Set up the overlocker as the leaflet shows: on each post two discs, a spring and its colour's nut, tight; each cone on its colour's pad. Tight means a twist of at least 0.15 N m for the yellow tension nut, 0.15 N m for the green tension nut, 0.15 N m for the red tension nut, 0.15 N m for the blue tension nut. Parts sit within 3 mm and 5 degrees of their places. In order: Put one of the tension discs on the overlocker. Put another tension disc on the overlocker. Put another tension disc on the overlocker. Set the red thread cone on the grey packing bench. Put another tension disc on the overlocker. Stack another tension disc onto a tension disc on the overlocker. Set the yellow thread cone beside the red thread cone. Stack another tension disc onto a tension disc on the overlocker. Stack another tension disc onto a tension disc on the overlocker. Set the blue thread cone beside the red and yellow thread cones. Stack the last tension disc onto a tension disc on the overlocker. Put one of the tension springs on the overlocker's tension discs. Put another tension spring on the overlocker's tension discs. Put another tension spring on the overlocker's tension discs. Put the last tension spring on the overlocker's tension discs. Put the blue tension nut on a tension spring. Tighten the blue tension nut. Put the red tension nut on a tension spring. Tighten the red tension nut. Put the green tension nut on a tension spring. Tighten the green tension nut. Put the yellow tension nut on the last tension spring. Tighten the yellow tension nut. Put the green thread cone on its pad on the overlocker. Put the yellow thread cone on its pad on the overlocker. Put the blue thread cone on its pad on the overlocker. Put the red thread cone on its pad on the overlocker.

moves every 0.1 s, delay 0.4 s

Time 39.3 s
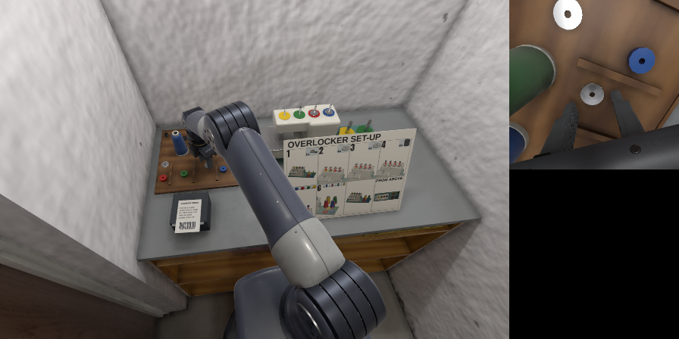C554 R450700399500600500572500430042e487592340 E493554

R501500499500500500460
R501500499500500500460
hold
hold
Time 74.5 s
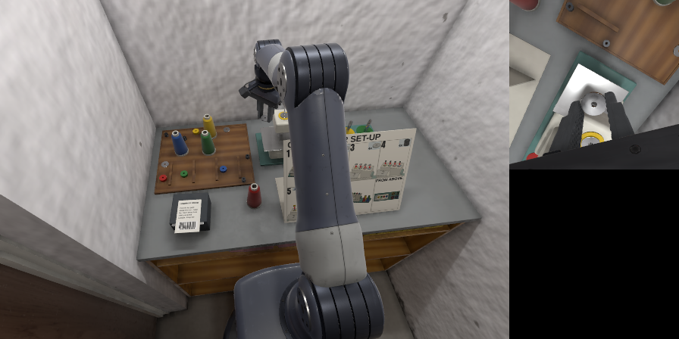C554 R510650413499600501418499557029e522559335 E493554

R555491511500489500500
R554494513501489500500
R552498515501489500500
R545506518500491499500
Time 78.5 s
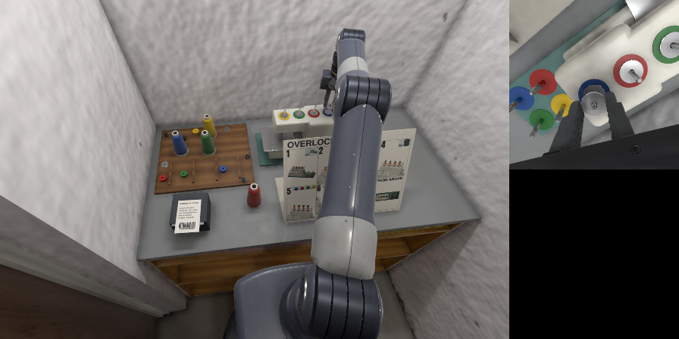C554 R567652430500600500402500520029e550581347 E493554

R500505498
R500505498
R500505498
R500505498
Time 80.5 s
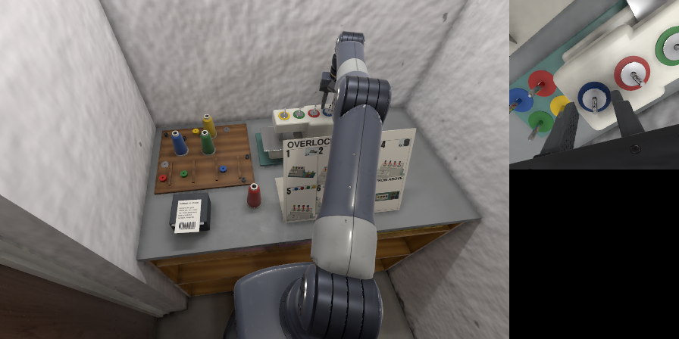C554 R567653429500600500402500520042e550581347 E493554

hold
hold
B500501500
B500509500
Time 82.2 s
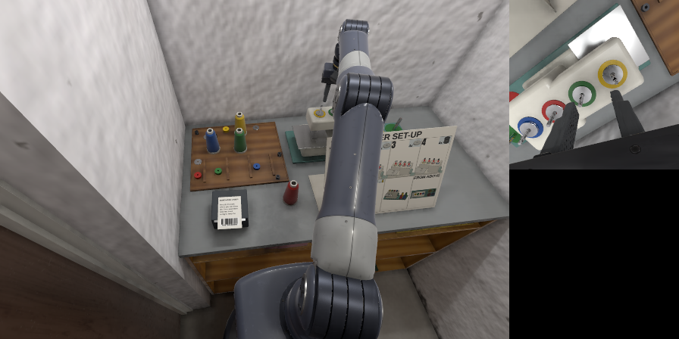C554 R567646429500600500402500520042e551579347 E493554

hold
R495493500
R487487501501499500516
R472488504502497500500
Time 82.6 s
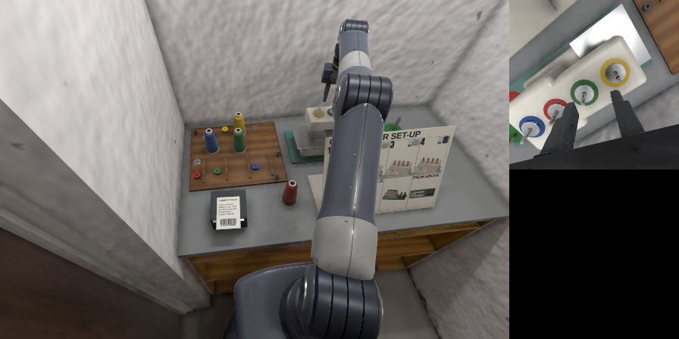C554 R567646429500600500402500519042e550579347 E493554

R458493507503495501500
R451500509504494501500
R451505509505494500500
R450507509505493500500
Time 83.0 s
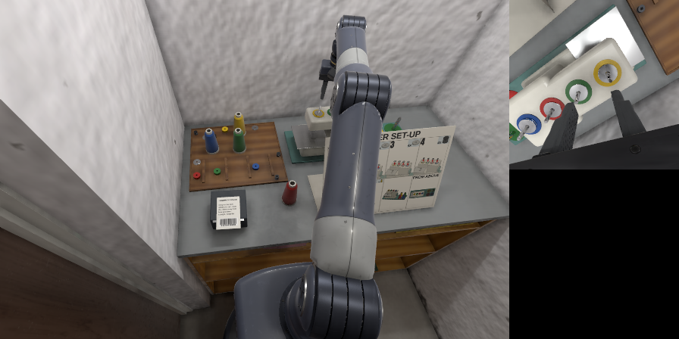C554 R563643430500600501402499519048e549578346 E493554

R449507508505493501500
R450510508505493501500
R451511508505493500500
R452514508505493500500
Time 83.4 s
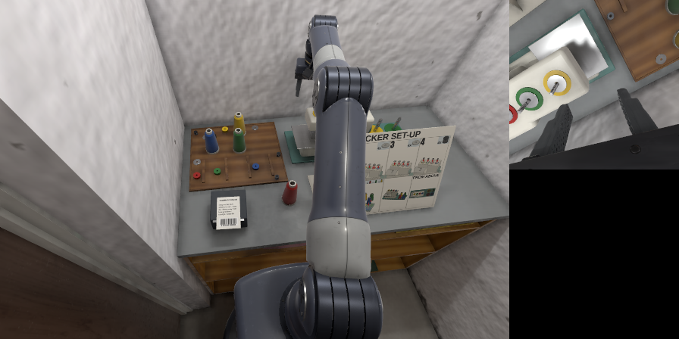C554 R542644434499600507400498509058e539575346 E493554

R452515508505493500500
R454516509505494500500
R453519510506494500500
R454522509506493500500
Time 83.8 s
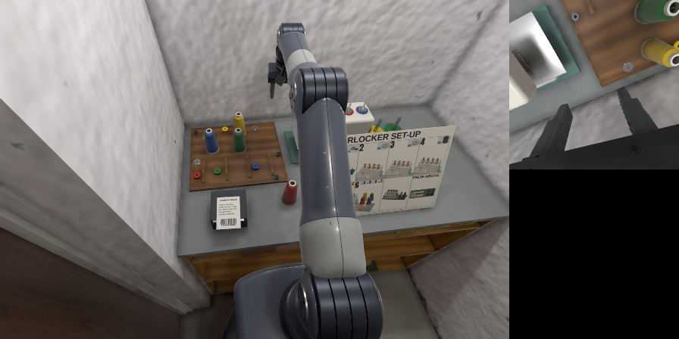C554 R517649439497599515400497497058e526577347 E493554

R456524508505493500500
R461526507505494500500
R468527505504496500500
R481522503502498500500
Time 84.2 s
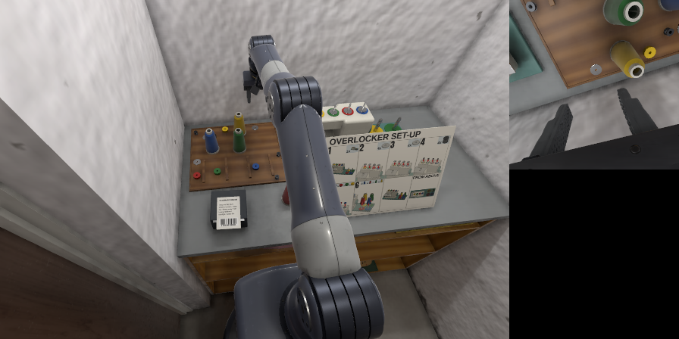C554 R498657442496598521401499488058e518582348 E493554

R492517501501499500500
R498508499
hold
hold
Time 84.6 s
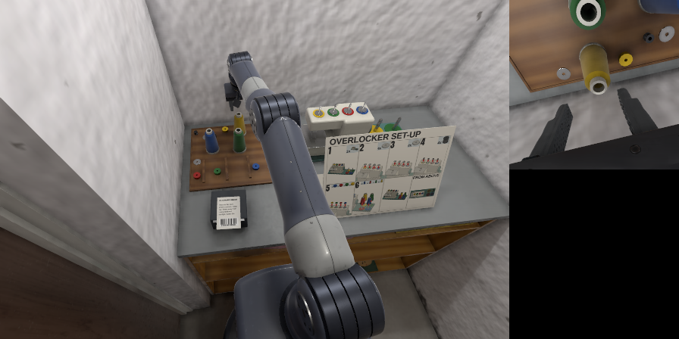C554 R482669445495596526402500480058e509593350 E493554

hold
hold
hold
R502499499
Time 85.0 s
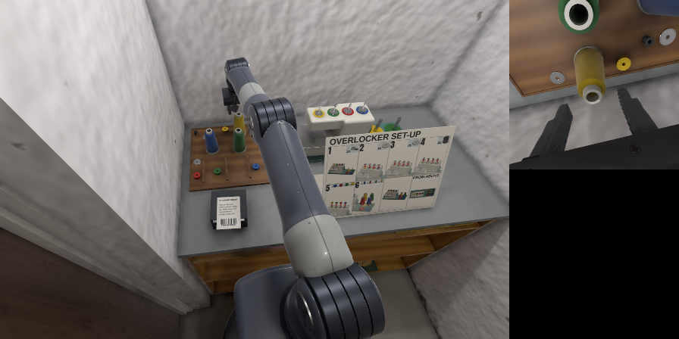C554 R481672445495596527402500480058e508597350 E493554

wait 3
R501507500
R500516500
R500524499
R501527498
R501522498
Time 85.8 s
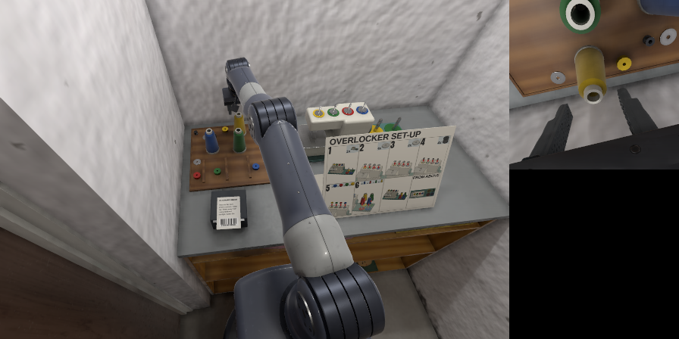C554 R481672445495596527402500480058e508597350 E493554

R501515499
R501507499
hold
hold
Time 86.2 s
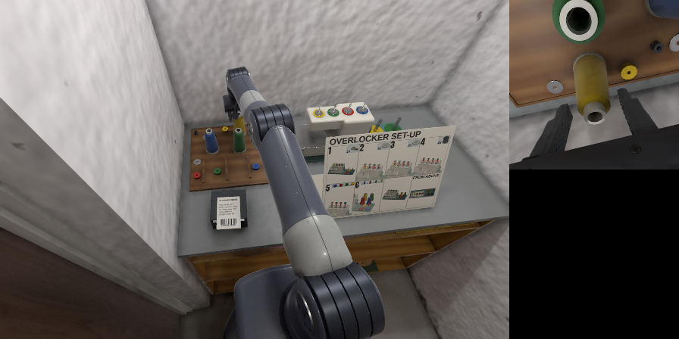C554 R481682445495596527402500480058e508603351 E493554

R501499499500500500460
R501499499500500500460
R501499499500500500460
R501499499500500500460
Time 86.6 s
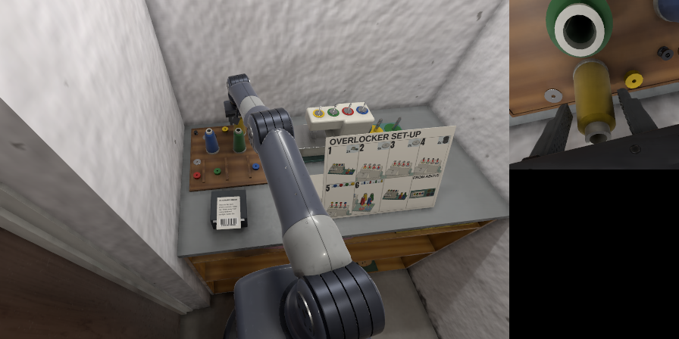C554 R481686445495596527402500480058e508605351 E493554

R501499499500500500490
R500499499500500500490
R500499499500500501490
hold
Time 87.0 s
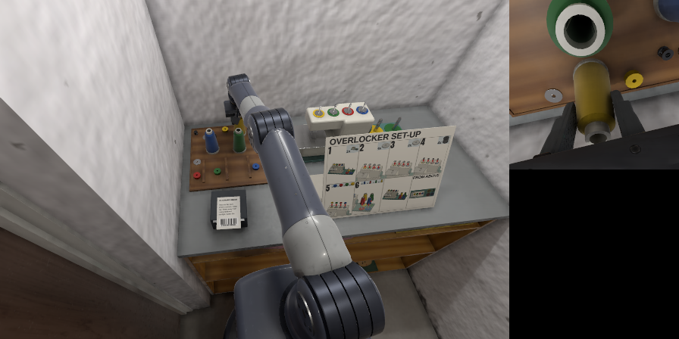C554 R481686445495596527402500480041e508605351 E493554

R501499499
hold
hold
hold
hold
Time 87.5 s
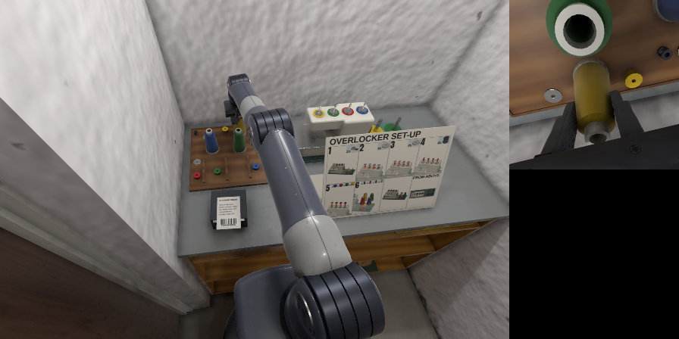C554 R481686445494596527402500480040e508605352 E493554

R501490499
R501478499
R501464499
R502454497
R503449492500503500500
R504450485500506500500
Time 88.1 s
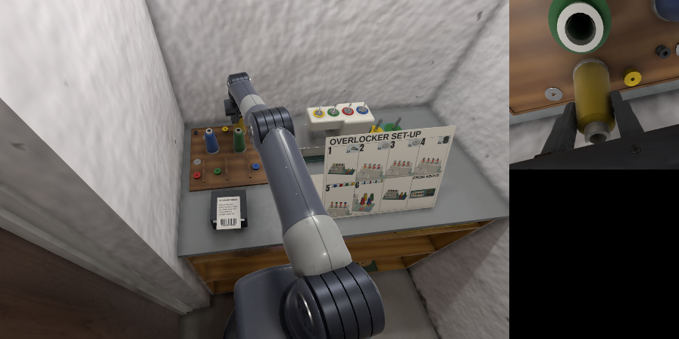C554 R481684445494596527402499480040e508604351 E493554

R507457473499508500500
R512465461499511500500
R515476454499512499500
R516485451498512499500
